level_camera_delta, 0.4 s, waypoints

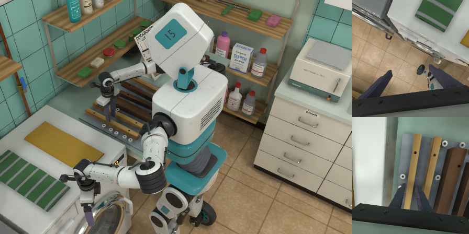R -286 1380 1367, 1 100 0, 52 -1 85, 34. L -278 1307 770, 0 100 -1, -9 1 100, 128. Base. Camera 2254, 3 71 71, 100 -5 0

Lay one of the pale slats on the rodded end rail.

R503552500500500501499 L500500500 B500500500
